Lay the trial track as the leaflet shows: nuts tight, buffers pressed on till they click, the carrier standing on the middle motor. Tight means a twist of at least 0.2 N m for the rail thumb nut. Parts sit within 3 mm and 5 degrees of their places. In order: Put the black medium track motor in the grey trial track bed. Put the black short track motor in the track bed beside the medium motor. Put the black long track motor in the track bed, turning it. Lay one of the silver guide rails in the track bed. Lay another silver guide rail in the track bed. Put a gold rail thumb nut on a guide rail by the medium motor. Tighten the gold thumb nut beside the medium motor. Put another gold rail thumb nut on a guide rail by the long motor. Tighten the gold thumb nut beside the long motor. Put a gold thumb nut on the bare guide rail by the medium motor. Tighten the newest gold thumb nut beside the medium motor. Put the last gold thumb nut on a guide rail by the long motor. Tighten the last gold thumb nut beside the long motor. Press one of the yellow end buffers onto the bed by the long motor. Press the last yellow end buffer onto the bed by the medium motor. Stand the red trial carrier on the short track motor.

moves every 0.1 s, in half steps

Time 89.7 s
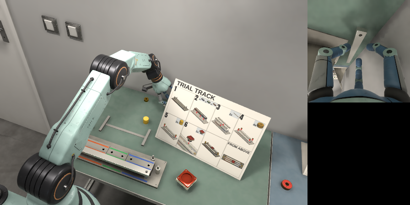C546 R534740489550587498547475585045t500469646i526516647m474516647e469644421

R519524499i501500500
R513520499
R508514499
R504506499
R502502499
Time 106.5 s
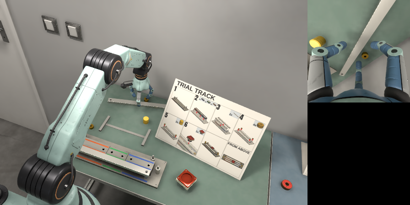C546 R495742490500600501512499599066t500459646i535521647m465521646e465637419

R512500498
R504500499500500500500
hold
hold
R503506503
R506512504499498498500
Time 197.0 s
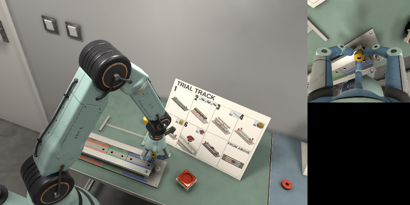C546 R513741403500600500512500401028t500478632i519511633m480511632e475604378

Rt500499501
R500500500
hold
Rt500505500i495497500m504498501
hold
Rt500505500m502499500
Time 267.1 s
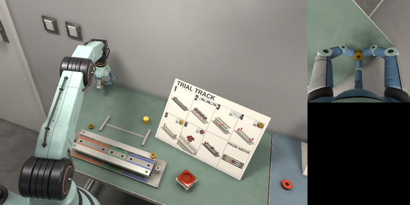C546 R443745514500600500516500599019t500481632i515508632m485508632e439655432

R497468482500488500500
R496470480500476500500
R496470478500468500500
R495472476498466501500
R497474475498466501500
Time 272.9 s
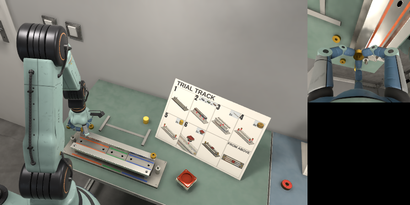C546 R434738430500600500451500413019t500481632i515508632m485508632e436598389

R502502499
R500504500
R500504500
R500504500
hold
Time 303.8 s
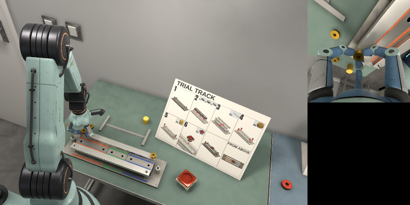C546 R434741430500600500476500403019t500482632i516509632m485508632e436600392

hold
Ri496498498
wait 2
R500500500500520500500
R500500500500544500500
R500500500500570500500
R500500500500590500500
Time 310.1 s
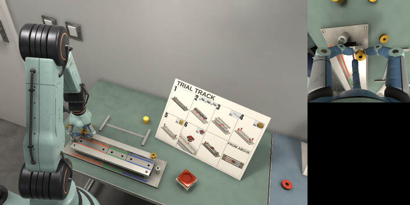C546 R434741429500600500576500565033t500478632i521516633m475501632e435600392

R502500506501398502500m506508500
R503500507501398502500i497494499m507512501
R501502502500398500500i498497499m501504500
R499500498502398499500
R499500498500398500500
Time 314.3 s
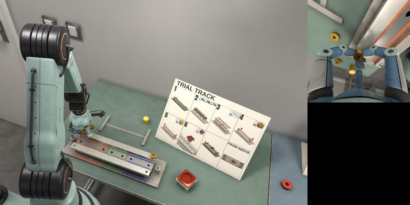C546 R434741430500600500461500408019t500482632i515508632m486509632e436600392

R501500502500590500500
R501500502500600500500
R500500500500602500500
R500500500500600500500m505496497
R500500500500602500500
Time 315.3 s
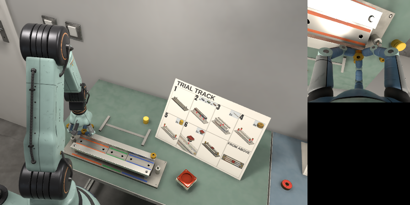C546 R434741430500600500422500563019t500482632i515508632m485509632e436600392

R501500497500600500500t500503499
R501502497500600500500
R501502497500602500500
R499502498500602500500m504495497
R501502497500602500500
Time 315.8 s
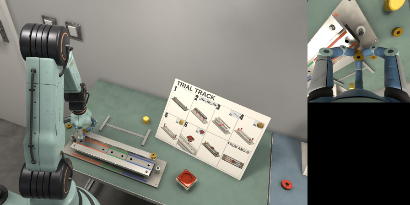C546 R434741430500600500505500600019t500482632i515509632m485509632e436600392

R501502497501602502500
R501502497501600502500
R501502497498602501500i492500496
R499502498498602501500
R499500498500602500500
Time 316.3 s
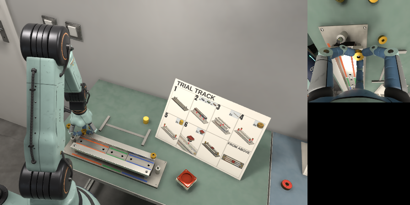C546 R434741430500600500584500554019t500482632i515508632m487512632e436600392

R499500498500596500500m502491497
R500502500500574500500
R499502498500548500500i492501496
R499502498500536500500
R497502499500534500500i493500497
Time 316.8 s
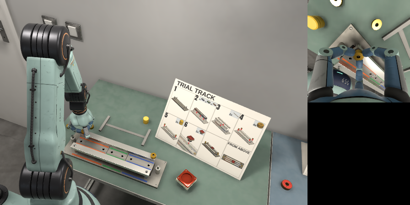C546 R434741430500600500600500495019t500482632i514510632m486510632e436600392

R497500499500534500500
R500500500500498500500
hold
hold
hold
hold
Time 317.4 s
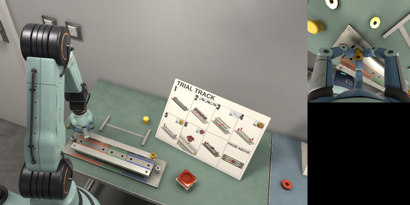C546 R434741430500600500599500489018t500482632i513510631m486509632e436600392

Rt500503498i495498497
Rt500506496i491495494m507490493
Rt500511493i485491489m513487488
Ri484491488m514487488
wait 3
R498500501500506500500
R498500501500512500500
R498500501500516500500
R498500501500516500500
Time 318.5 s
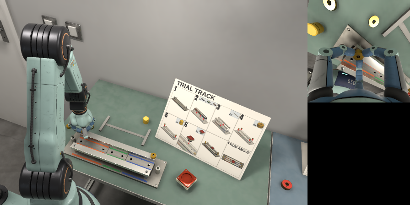C546 R434741430500600500598500483018t500482632i514509632m487510632e436600392

R499500503500516500500
R499502503500514500500
R499502503500512500500t500512492m512485487
R499502503500508500500
R499502503500506500500
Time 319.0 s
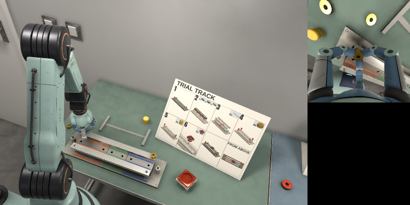C546 R434741430499600500596501473018t500482632i514509632m487510632e436600392

R499502503500506500500
R499502503500506500500
R499502503499506498500
R499502503499508498500
R499502503500508500500
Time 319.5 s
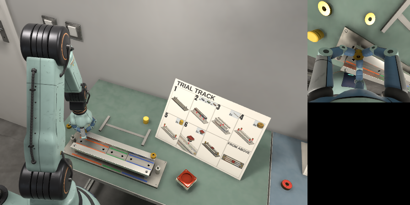C546 R434741430500600499595500469018t500482632i514509632m487510632e436600392

hold
R499502503500506500500
R499502503500508500500
hold
R499500503500506500500
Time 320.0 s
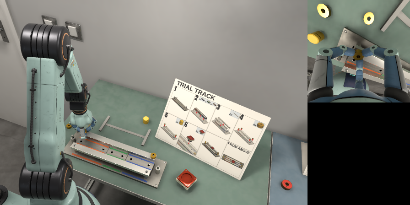C546 R434741430499600500594501465018t500482632i514508632m487510632e436600392

R499500503500508500500i484493488m511483487
hold
R499500503501506497500
R499500503499508498500
R499500503500508500500
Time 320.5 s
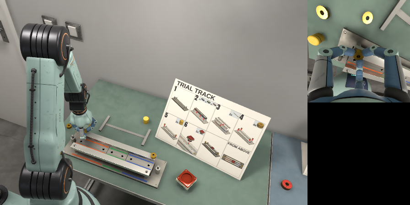C546 R434741430500600500592500461018t500482632i515508632m487510632e436600392

R499500503500506500500
R499500503500506500500
R499500503500506500500
R499500503500508500500
R499500503500508500500
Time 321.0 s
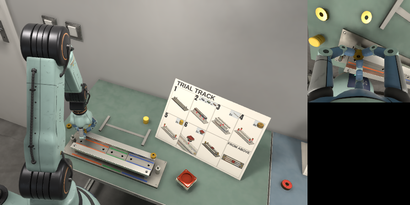C546 R434741430499600500590500457018t500482632i515508632m488510632e436600392

R499500503500506500500
R500500500500498500500i483494489m510482488
R500500500500498500500
hold
hold
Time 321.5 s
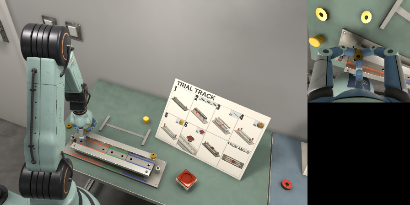C546 R434741430499600500590501457018t500481632i515508632m487509632e436600392

hold
R498500501500506500500
R498500501500510500500
R500500500499510498500
R500500500499510498500
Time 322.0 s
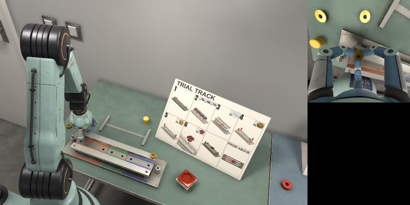C546 R434741430500600500588500453018t500481632i516508632m486505632e436600392

R498500501500512500500
R498502501500512500500
R500502500500508500500t500513491i481494487m512489489
R501500502500506500500
hold
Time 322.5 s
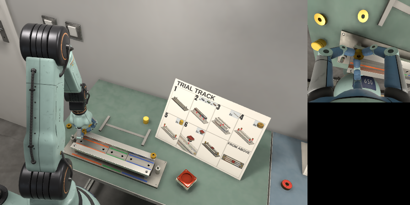C546 R434741430500600500585500447018t500482632i516508632m485503631e436600392

R501500502500506500500
Rm513491490
R501500502500506500500
hold
R501500502501504502500
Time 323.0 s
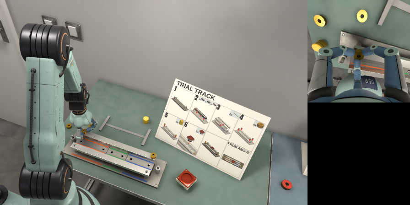C546 R434741430500600500583500445018t500482632i516508632m485503632e436600392

R501500502501506502500m513492490
R503500501500506500500
hold
R503500501500506500500t500512491m513493490
R503500501500508500500
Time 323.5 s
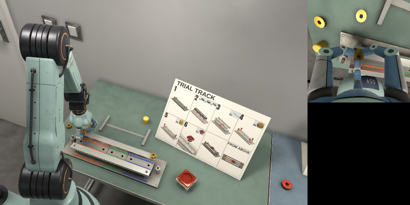C546 R434741430500600500581500442018t500482632i516508632m485504632e436600392

R503502501500510500500
R503500501498512501500i480494486m514494490
R503500501499512503500
R503500501501512502500
R502500499500512500500
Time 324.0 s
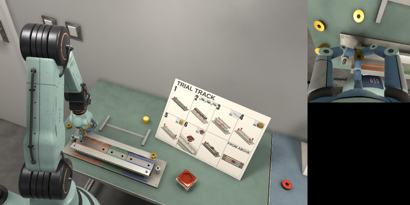C546 R434741430500600500576500435018t500482632i517507632m485505632e436600392

R502500499500510500500
R502500499500510500500
R502500499500512500500
R502500499501510502500t500511492i479495485m515494490
R502500499501506502500
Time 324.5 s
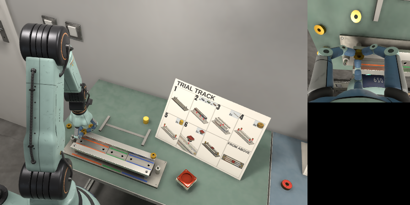C546 R434741430499600500571500429018t500482632i517507632m485506632e436600392

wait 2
Rt500512492i478495484m516494489
Ri477495483m517493488
hold
R503500497498502501500m517494488
R501500497498506501500
R502500499500510500500
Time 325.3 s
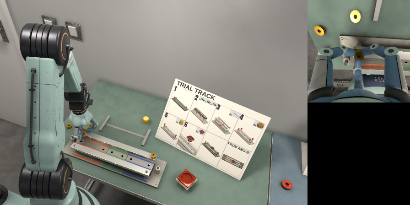C546 R434741430500600499569500427018t500483632i517507632m486506632e436600392

R503502497500510500500
R501502497500510500500
R501502497500510500500
R503502497501510502500
R503502497501508502500
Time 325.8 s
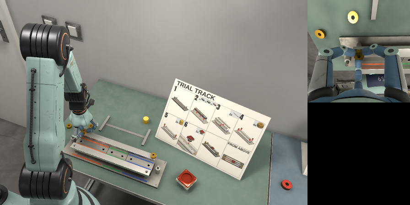C546 R434741430499600500563500422018t500483632i517507632m485507632e436600392

Ri476496482m518492487
hold
hold
R500500500500500500500
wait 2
Rt500510493i476497483
Rt500506496i486495491m512495493
Rt500501499i497499499m502499499
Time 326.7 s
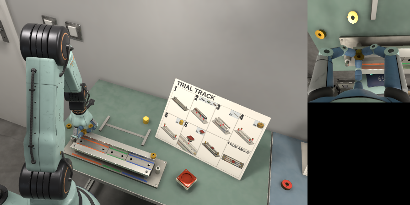C546 R434741430499600500563500422018t500483632i517507632m485507632e436600392

Rt500498500i501501500m499501500
Rt500496500i503502500m496502500
Rt500492501i506505500m492504500
Rt500490501i508508500m490506500
Rt500493500i506506500m493504500
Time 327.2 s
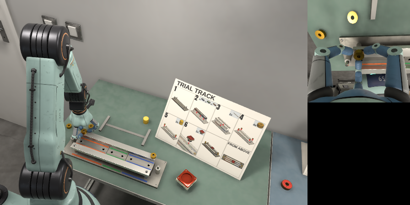C546 R434741430499600500562500422033t500475632i522511632m479512632e436600392

Rt500497500i504505500m497502500
hold
hold
Ri501502501
Ri500501501
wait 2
R502494499500490500500i500500501
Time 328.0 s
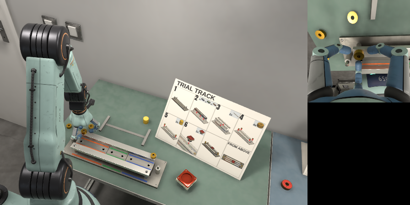C546 R434741430499600500562500422042t500472632i526515632m475514632e436600392

R502486499500478500500
R502480499500470500500i499499500
R502478499500466500500
R500478500499466498500i499498499
R500478500499468498500
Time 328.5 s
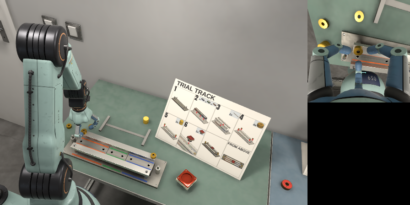C546 R434736430500600500581500441041t500472632i525515633m476514632e436597387

R500478500500468500500i499499500
R501482502500472500500
R500490500498484501500
hold
hold
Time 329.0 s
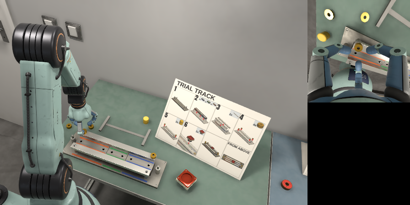C546 R434732430500600499591500458040t500472632i524514633m476514632e436596384

hold
Rt500498502i502501502m498501502
Rt500488509i512507510m489507511
Rt500469515i529517515m472517516
Rt500458512i538522512m462522512
Rt500461505i533519504m466520504
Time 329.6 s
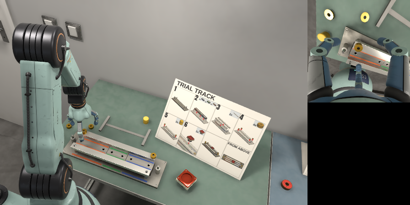C546 R434732430500600499591500458115t500435648i557533649m443533649e436596384

Rt500476499i520512498m479512498
Rt500489498
hold
hold
R500500500500498500500t500512500i490494500m510494500
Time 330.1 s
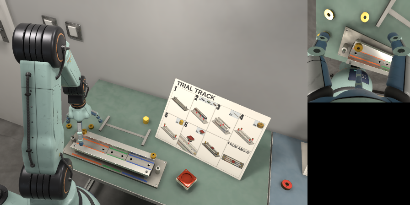C546 R434732430500600499591500458142t500418647i570540646m430541647e436596384

R500500500500494500500t500513500i489494500
R500500500500492500500t500511500i490494500m510495500
R500500500500490500500t500507499i491495499m509495499
R500502500500484500500t500505500i490494500m510495500
R498502501500482500500t500505500i490494500m510494500
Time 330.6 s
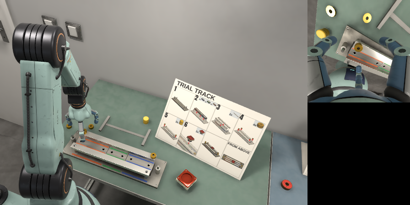C546 R434732430500600499595500468108t500435647i552530646m447531647e436596384

R498502501500480500500t500506500i489494500m510494500
R500500500500480500500t500507500i490494500m510494500
R500500500500480500500t500508500i490494500m510494500
R500500500502480499500t500509500i490494500m510494500
R500502500502478499500t500509500i490494500m510494500
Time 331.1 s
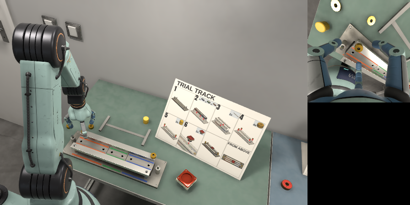C546 R434732430500600500599500487078t500447647i537522647m462522647e436596384

R500502500500478500500t500509500i490494500m510494500
R501502502500480500500t500511500i490494500m511494500
R501500502500480500500t500512500i491495500m510494500
R500500500500480500500t500512500i496498500m505497500
R499502498500480500500t500512500i496498500m504498500
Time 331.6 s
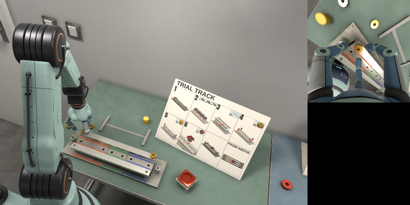C546 R434733430500600500600500506047t500464647i526515647m474515647e436596385

R499502498500480500500t500503499i496498499m504498499
R500502500500478500500t500509497i486492495m514492495
R500502500500478500500t500503499i497498499m503498499
R500502500500480500500t500511497i490494495m510494495
R500502500500480500500t500501502i507504503m493504503
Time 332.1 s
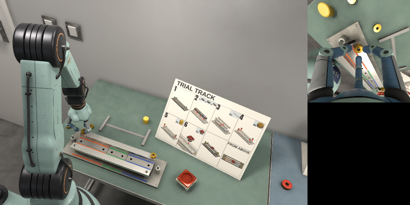C546 R434733430500600500597500526024t500475644i515509643m485509643e436596385

R500502500500480500500
R500502500500480500500t500497502
R500502500500480500500i503502501m497502501
R500500500500480500500
R500500500500478500500
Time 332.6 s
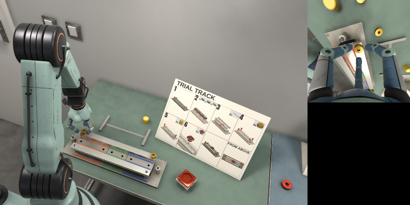C546 R434733430500600500590500544038t500473647i523514647m477514647e436596385

R498500501500478500500
R498502501500480500500
R500502500500480500500
R500500500500480500500
R500500500500480500500
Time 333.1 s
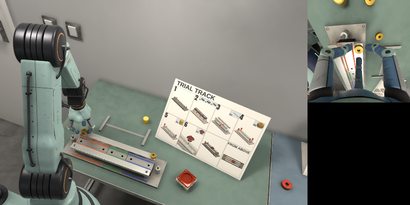C546 R434734430500600500579499561038t500473647i523514647m477514647e435596386

R501502502500480500500
R500502500500484500500
R500500500500488500500
R500500500500490500500
R500502500500494500500
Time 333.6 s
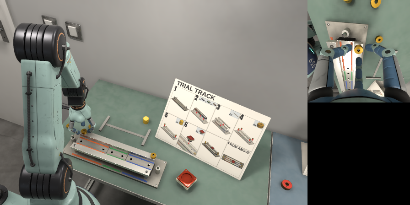C546 R434734430500600500571500571038t500473647i523514647m477514647e436596386

hold
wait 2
R502500499
R502502499
R501506497
R501508497
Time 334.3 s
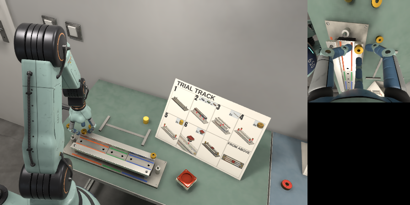C546 R434735430500600500571500571038t500473647i523514647m477514647e436597386

R500508500500498500500
R500508500
R502508499500500500500
R502506499
R500504500
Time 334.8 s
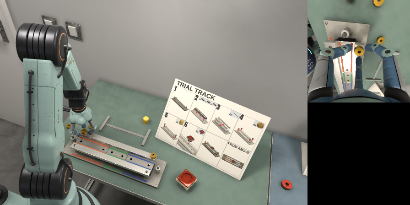C546 R434737430500600500570500571038t500473647i523514647m477514647e436598388

R498504501
R498504501
R500500500
hold
hold
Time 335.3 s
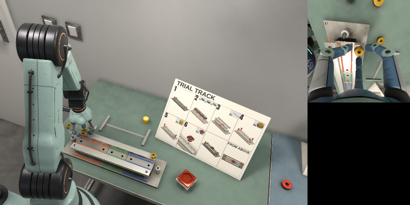C546 R434737430500600500570499571038t500473647i523514647m477514647e436598388

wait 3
Rt500505500i495497500m504497500
hold
Rt500505500m505497500
Rt500505500i495497500m505497500
Rt500505500i495497500m505497500
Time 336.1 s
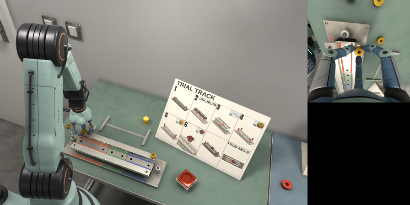C546 R434737430500600500570500571026t500479647i518511647m481511647e436598388

Rt500505500i495497500m505497500
Rt500501500i500500499m505497500
Rm505497500
Rt500506498i492495496m506497497
Rt500513494i483490492m513492492
Rt500517492i477487488m518489488
